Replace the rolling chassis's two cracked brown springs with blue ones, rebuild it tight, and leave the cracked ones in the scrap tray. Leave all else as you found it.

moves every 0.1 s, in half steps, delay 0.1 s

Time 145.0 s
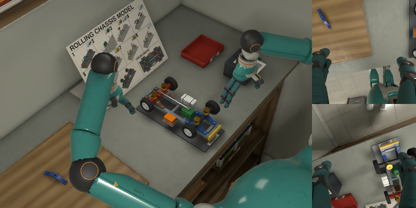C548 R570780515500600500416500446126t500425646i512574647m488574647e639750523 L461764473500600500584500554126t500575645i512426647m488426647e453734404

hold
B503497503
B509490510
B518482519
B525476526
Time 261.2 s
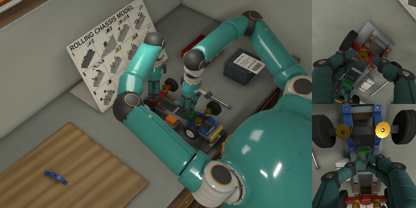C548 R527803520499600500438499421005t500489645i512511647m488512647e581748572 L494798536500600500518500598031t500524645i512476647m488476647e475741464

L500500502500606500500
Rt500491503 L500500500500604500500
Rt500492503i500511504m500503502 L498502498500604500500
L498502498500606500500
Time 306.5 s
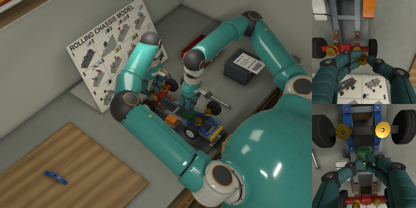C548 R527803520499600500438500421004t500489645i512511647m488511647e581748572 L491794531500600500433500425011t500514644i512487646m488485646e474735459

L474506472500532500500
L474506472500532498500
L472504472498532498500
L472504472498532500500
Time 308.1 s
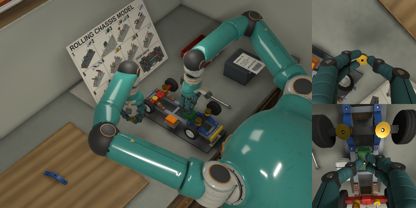C548 R527803520499600500438499421004t500489645i512511647m488511647e581748572 L473808510500600499401500512011t500514644i512487646m488485646e460744437

Ri500508504 L500560500500526500500
L500546502500516500500
L498528502
Ri500508503 L498522502
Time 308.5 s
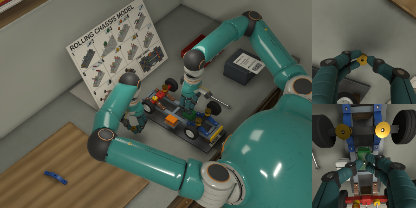C548 R527803520499600500438499421004t500489645i512510647m488510647e581748572 L473820510500600499404500529011t500514644i512487646m488485646e458750438

Rt500494502 L498522502
L498520502
L498516502
L498510502
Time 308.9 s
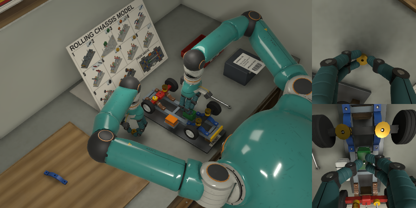C548 R526803520499600500438499421004t500489645i512510647m488510647e581748572 L473824510500600500404500529011t500514644i512487646m488485646e458752438

L498506502
hold
hold
Ri500509503 Lt500479490i500516493m500519491
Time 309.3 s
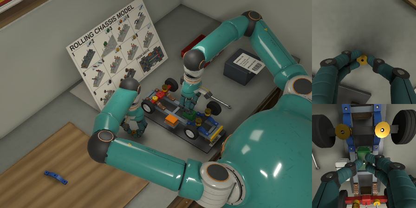C548 R526803520499600500438499421004t500489645i512510647m488510647e581748572 L473825510500600499404500529011t500514644i512487646m488485646e458753439

Rm500502500 Lt500493497i500506498m500507497
L498500502t500501500i500499500m500499500
Lt500502500i500498500m500498500
Rt500495503 Lt500502500i500497500m500497500
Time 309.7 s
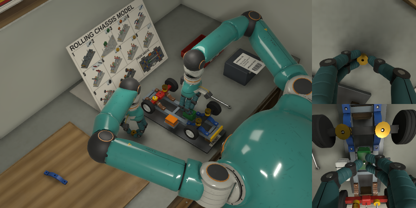C548 R527803520499600500438499421004t500489645i512511646m488510646e581748572 L473825510500600500404500529014t500516645i512485647m488484646e458753439

Rm500502501 Lt500503500i500496500m500496500
Lt500507500i500492500m500494500
hold
Rm500501501 Li500496500m500497500
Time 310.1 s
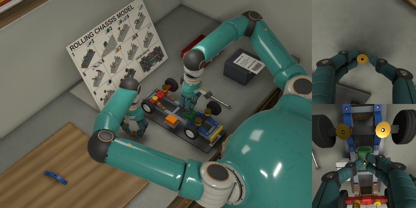C548 R527803520499600500438500422004t500490645i512511647m488511647e581748572 L473825510500600500404500529025t500521645i512480647m488479646e458753439

hold
Rt500494503 Lt500500501
L498498502
Ri500507504 L498490502500502500500
L498468500500510500500
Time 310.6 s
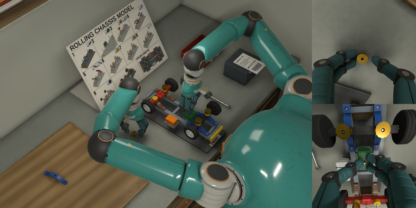C548 R527803520499600500438500421004t500489645i512511647m488511647e581748572 L473825510500600500404500530030t500524646i512477647m488477646e458753439

Ri500507503 L498448498500520498500
Rt500494502m500501500 L498436500500524498500
L498434504500524500500e508464497
L505434510500528500500
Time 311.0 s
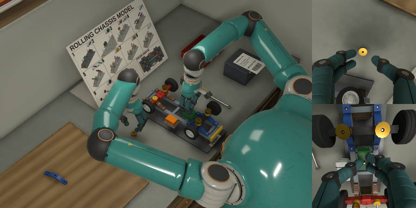C548 R527803520499600500438500422004t500489645i512510647m488511647e581748572 L473813510500600500410500543029t500524646i512477647m488477646e459749437

L511434517500532500500
L514436519498534500500
Rm500500501 L516438523498534500500
L529462538500532500500
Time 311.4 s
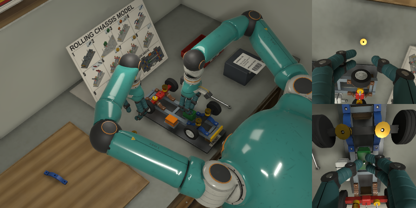C548 R526803520499600500438499421005t500489645i512510646m488511646e581747572 L475798513500600500423500563029t500524646i512477647m488477646e461742439

L541488553500532500500
L548500564500534500500
L548504564500534500500
L549504562500534500500
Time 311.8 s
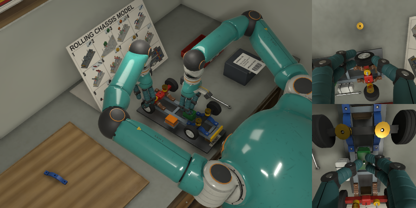C548 R526803520499600500438499421004t500489645i512510646m488510647e581747572 L484795525500600500441500581029t500524646i512477647m488477646e466741450

L549500562500532500500
L551500564500532500500
Rt500495503 L551502564502534500500
L547502562502534500500
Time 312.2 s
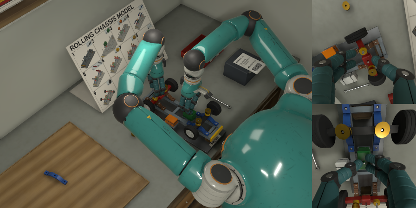C548 R526803520499600500438499421004t500489645i512510646m488510647e581747572 L495795538500600499462501593029t500524646i512477647m488477646e475742465

L543502559500532500500
L527512540500520500500
L511518517502508500500
L500514504
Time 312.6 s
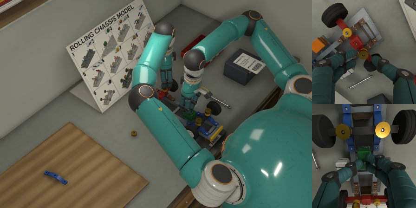C548 R527803520499600500438499421004t500489645i512511647m488511647e581747572 L503796548500600499481501598029t500524646i512477647m488477646e486744476

L496506502
Rt500495502 L496502502500500500500
L498502502
L500504502
L500510500
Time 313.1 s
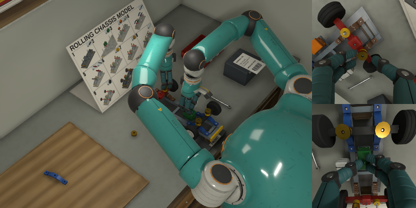C548 R527803520499600500438499421004t500489645i512510647m488511647e581747572 L503797548500600500481500598029t500524646i512477647m488477646e486745476

L500518500
L498522502
L498522502
L498514502
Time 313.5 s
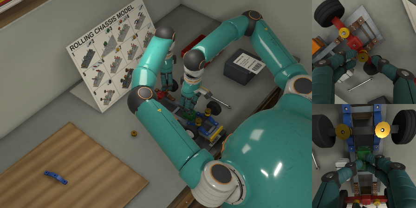C548 R526803520499600500438499421004t500489645i512510647m488510647e581747572 L503800548500600500481500598029t500523646i512477647m488477646e485746476

Rm500500499
Rm500500499
hold
Rm500500501 Lt500495500i500504500m500503500
Rm500500501 Lt500494500i500505500m500504500
Lt500494500i500505500
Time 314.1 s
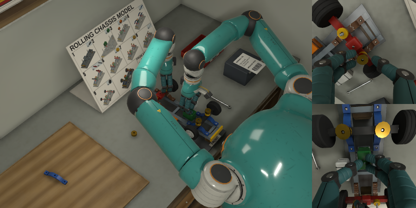C548 R527803520499600500438499421004t500489645i512511647m488510646e581747572 L503802548500600500481500598028t500523646i512478647m488477646e485747476

Lt500494500i500505500m500504501
Lt500494500i500505500m500504501
Lt500497500i500505500m500505500
Lt500500499i500501500m500506500
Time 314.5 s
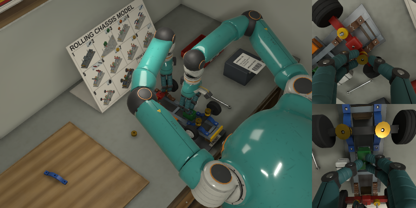C548 R527803520499600500438499421004t500489645i512511647m488510647e581747572 L503802548500600500481500598016t500516646i512483647m488482647e485747476

Lt500491496i500506497m500506497
Ri500507503 Lt500476488i500517492m500517493
Lt500464478i500527486m500526486
Lt500462475i500529485m500529485
Lt500464476
Li500530485m500527486
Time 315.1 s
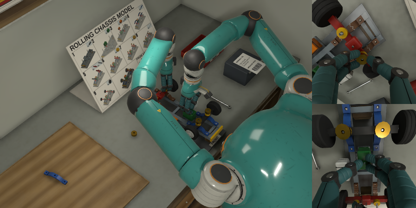C548 R527803520499600500438499421004t500489645i512511647m488510647e581747572 L504802548500600500481500598010t500513645i512485646m488486646e485747476

L498500500
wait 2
L498500500500496500500
L498500500500488500500
L500500500500482500500
L500500500500478500500
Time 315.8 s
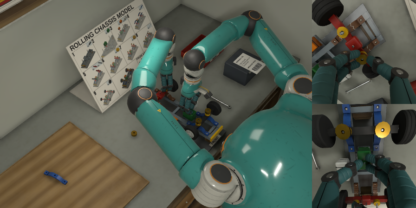C548 R527803520499600500438499421004t500489645i512511647m488510647e581747572 L504802548500600500477500597010t500513645i512485646m488486646e485747476

L500500500500476500500
L502500500500472500500
L502500500500468500500
L502500502500466498500
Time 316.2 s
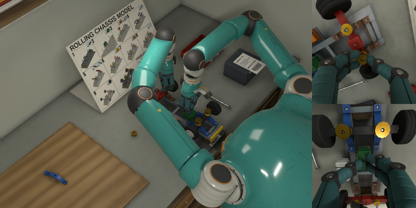C548 R526803520499600500438499421004t500489645i512510647m488510647e581747572 L503802548499600500461500592010t500513645i512486646m488486646e485747476

L502500502500466498500
Ri500507503 L504500502500464500500i500526486m500529486
L504500502500462500500
L504500502500460500500
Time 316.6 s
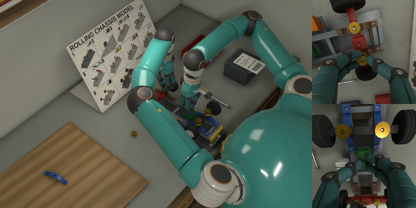C548 R526803520499600500438500421004t500489645i512510647m488510647e581747572 L503802548499600500439500579010t500513645i512489645m488484646e485746476

L504500502500460498500i500523487m500531484
L506500503502464498500i500518491m500533483
L506500505502478500500i500515492m500534483e502490500
Li500506497m500536481
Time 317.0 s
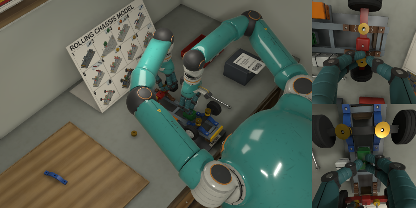C548 R526803520499600500438500421004t500489645i512510647m488510647e581747572 L502802547500600500419500559004t500511644i512499641m488481647e485746475

Lt500469479i500506496m500535482
L508500499
Rm500501500 Lt500476486i500505497m500527488
Lt500491496i500501499m500510497
Lt500501500i500499500m500499500
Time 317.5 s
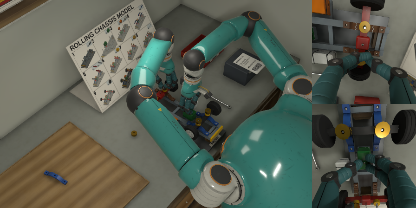C548 R526803520499600500438499421004t500489645i512510647m488510646e581748572 L502802548500600500417500556000t500511644i512505638m488481647e485745475

Lt500502500i500497501m500498500
Lt500502499i500495501m500497500
Lt500502500i500493502m500496500
Lt500509501i500476507m500493500
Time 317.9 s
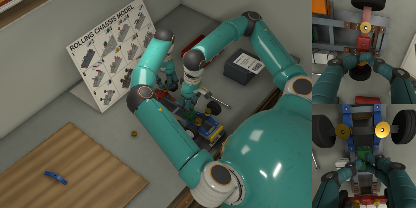C548 R526803520499600500438500421004t500489645i512510647m488510646e581748572 L502802548499600500417500556005t500515644i512506637m488478647e485745475

Rm500500501 Lt500510501i500468510m500496500
Lt500508501i500461511m500500499
Lt500503500i500460509m500503499
Li500462507
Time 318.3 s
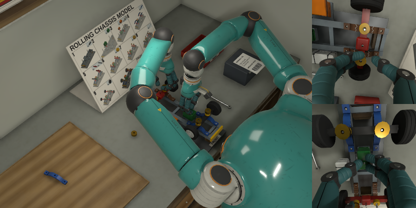C548 R526803520499600500438500421004t500488645i512510647m488510647e581748572 L502801547500600500417500556027t500524645i512484644m488475647e485744475

Rt500496503 Li500493501m500502500
L498502502500502500500i500510499
Rm500501500 L498500502500514500500i500516499
Rm500500499 L498500502500532500500
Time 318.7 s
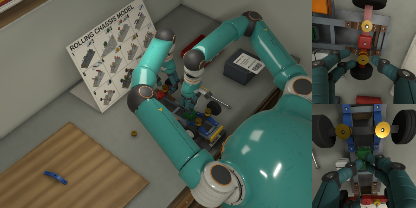C548 R527803520499600500438499421004t500489646i512511647m488511647e581748572 L503802548500600500419500558034t500524645i512469647m488477646e485745476

L498502502500550500500i500506500
Rt500495502 L498502502500562498500
L500502504498568498500
L500502504498568500500
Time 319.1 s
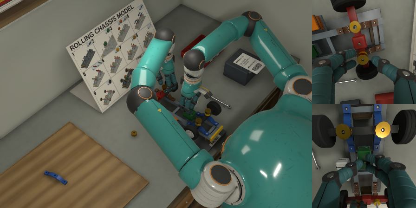C548 R527803520499600500438500422004t500490646i512511647m488510646e581748572 L503802548500600500447500585030t500524645i512477647m488477646e485746476

Rt500495502 L500502502500554500500
L498502502502538500500
Rt500494502 L496502502500520500500
L498502502
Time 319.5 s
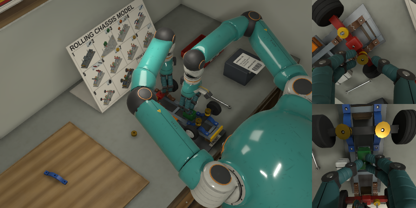C548 R527803520499600500438500421004t500489645i512511647m488510646e581748572 L503802548500600500481500598029t500524645i512477647m488477646e485747476

L500502502500500500500
Rm500500501
hold
Lt500491500i500508500m500510500
Lt500472492i500513500m500525490
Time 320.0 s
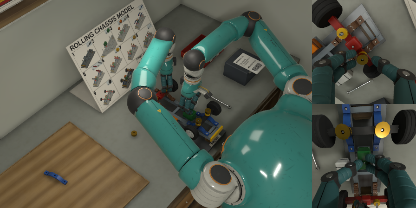C548 R526803520499600500438499421004t500489645i512510646m488510646e581748572 L503802548500600500482500598029t500524645i512477647m488477646e485747476

Rt500495503 Lt500472491m500525490
Lt500472487i500509499m500524488
L496502500t500470483i500515497m500524488
Li500520495m500524487
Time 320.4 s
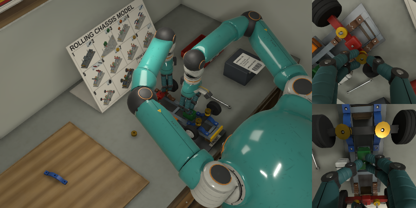C548 R527803520499600500438499421004t500489645i512510647m488511647e581748572 L504802549500600500482500598011t500513645i512482648m488486645e485747476

hold
hold
Lm500523488
Ri500506502
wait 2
L496502498500494500500
L496502498500488500500
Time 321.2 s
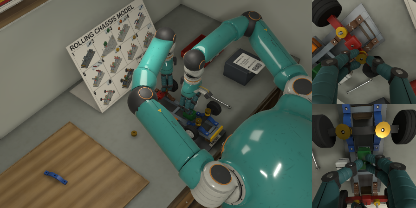C548 R527803520499600500438499421004t500489645i512511647m488511647e581748572 L504802549500600500481500598011t500512645i512483650m488486644e485747476

Rm500499499 L498502498500484500500
L498502498500478500500
L500502498500474498500
L500502498500472498500
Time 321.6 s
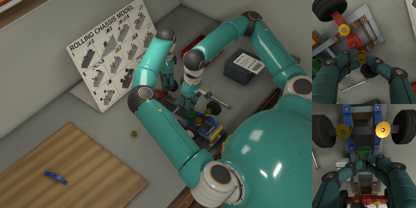C548 R527803520499600500438500421004t500490645i512511647m488510646e581748572 L504802549499600500468500595010t500512645i512483650m488486644e485747476

Rm500500501 L500502498500472500500
Ri500505503 L500502498500470500500
L500502498500470498500
L500502500500472498500
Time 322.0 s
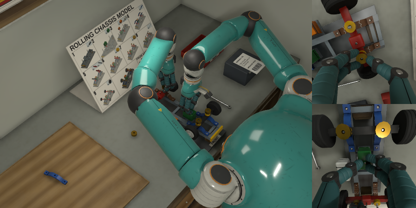C548 R527803520499600500438500421004t500489645i512511647m488510647e581748572 L504802549499600500449499586010t500512645i512483650m488487644e486746476

Rt500494502i500505502m500501500 L500502500500480498500
Rt500494502i500505502
L500502498500498500500
hold
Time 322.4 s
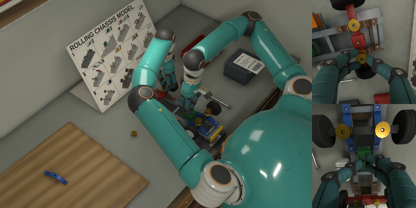C548 R526803520499600500438500422004t500489645i512511646m488509646e581748572 L503802549500600500441500580010t500512645i512482650m488487644e486746476

L500502500500496500500
Rm500502501 L498502498500480500500
L498502498500460500500
Ri500505503 L496502498500436498500
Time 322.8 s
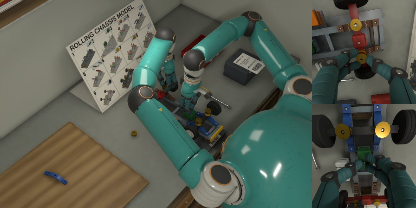C548 R526803520499600500438499422004t500489645i512511646m488510646e581748572 L503802549499600500434499575010t500512645i512482650m488487644e486746476

L496502498500416498500
L496502496500408500500
Rm500503501 L498502496500406500500
Rt500495503i500505503 L498500496500408500500
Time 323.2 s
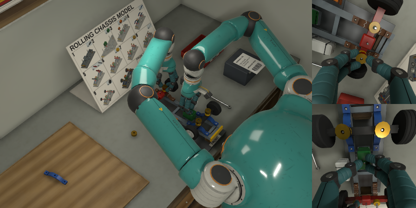C548 R526803520499600500438499422004t500489645i512510646m488510646e581748572 L503802548500600500403500524010t500512645i512482650m488487644e486745476

L500500496500408500500e502482496
L500500496500408500500
L500500496500408500500
L502500498500408500500
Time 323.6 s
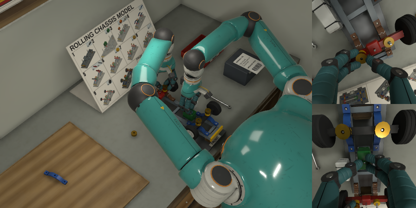C548 R526803520499600500438499422004t500489645i512510647m488511647e581749572 L502802548500600500409500458010t500512644i512482650m488487644e486742475

L502500498500410500500
L502500500500426500500
L502500500500448500500
L502500502500472500500
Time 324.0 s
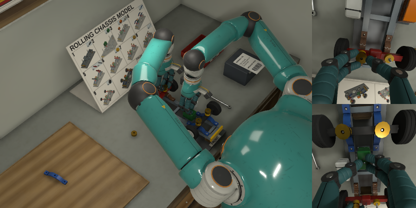C548 R526803520499600500438500422005t500489645i512510647m488511647e581749572 L503802547500600500449500414010t500512644i512482650m488487644e486740474

Rm500501501
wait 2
L504500502t500485493i500511497m500512495
L504498504t500499500i500501500m500501500
L506490503500506500500t500501500i500498500m500499500
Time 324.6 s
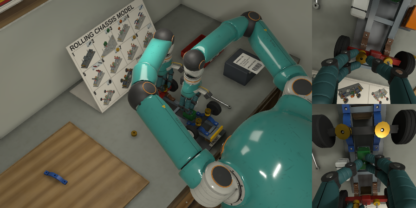C548 R526803520499600500438500421004t500489645i512510647m488511647e581749572 L503802547500600500456500410011t500512645i512482651m488487644e486739474

L504484502500512500500t500502500i500497500m500498500
L502482502500530500500t500502499i500496500m500497500
L498490504500552500500t500507499i500491498m500491500
L496498504500578500500t500508500i500494497m500491501
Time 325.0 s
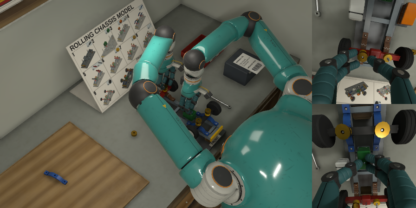C548 R526803520499600500438499422004t500489645i512510647m488511647e581749572 L503799547500600500442500418017t500516645i512478651m488484645e487738474

Rt500496502m500501500 L496502502500598500500i500498497m500495502
L496502502500610500500t500504501i500501498
Ri500506502 L498500504500612500500i500502499
L498500504500610500500
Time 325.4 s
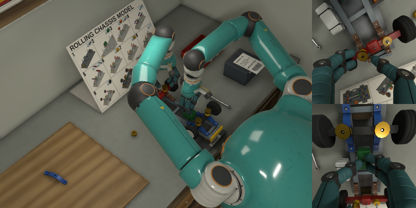C548 R526803520499600500438499422005t500489645i512510647m488511647e581749572 L503799547500600500402500478030t500523645i512475647m488477646e486741475

Rm500500501 L498502504500610500500
L498502504500612500500i500501500
L498502504500612502500
Rm500499500 L500502504500610500500
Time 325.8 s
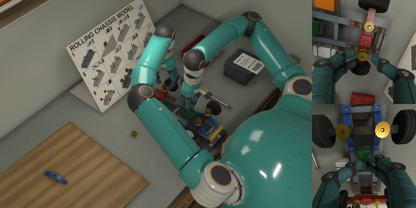C548 R526803520499600500438499421005t500489645i512510647m488511647e581749572 L503798548500600500418500557030t500524646i512476647m488477647e485744475

L500502504500612500500
L500500504500610500500
L502502502500610500500
L502502502500612500500e502502502
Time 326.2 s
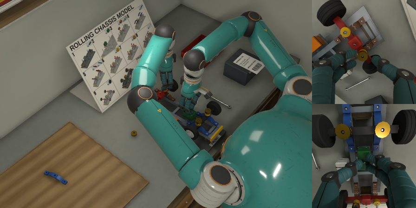C548 R526803520499600500438499421005t500489645i512510647m488511647e581749572 L503798548500600500487500599030t500524646i512477647m488477647e485746476

L500502500500612500500
L500500500500612500500
L500508500498610500500
L500500502500612500500
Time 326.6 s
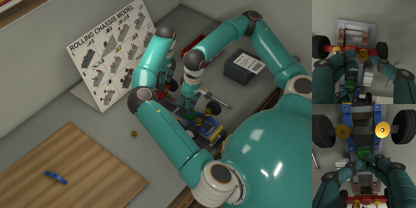C548 R526803520499600500438500421005t500489645i512511647m488511647e581748572 L504799548500600500565500576030t500524646i512477647m488477647e485747476

Rm500498500 L500500500500610500500
Rt500495503 L500502498500612500500
L498502498500610500500
Ri500505503 L498500500500612500500
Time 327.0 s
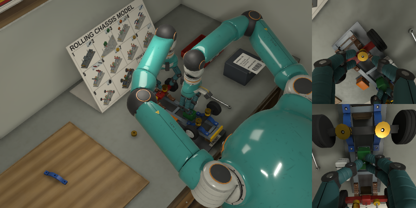C548 R526803520499600500438500421004t500489645i512511647m488511647e581748572 L504799548500600500600500503030t500524646i512477647m488477647e485749476

L498500500500612500500
L498502500500610500500
Ri500505502 L496504500500612500500
Rm500501500 L496506500500612500500
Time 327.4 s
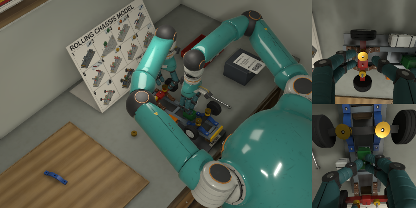C548 R527803520499600500438500421003t500489646i512511647m488509647e581748572 L504799547500600501570501428030t500524646i512477647m488477647e484750476

L498508500498608500500
Rt500494502 L498508502498588500500
L496508502500564500500
Ri500504502 L496510502500534498500
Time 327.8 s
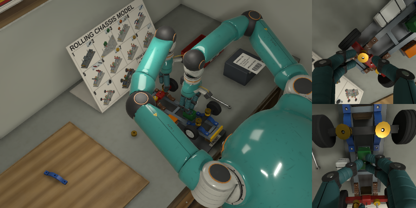C548 R527803520499600500438500422004t500489645i512511647m488510647e581748572 L504800547500600500506500400030t500524646i512477647m488477647e484752476

L498512502
L498510502
hold
hold
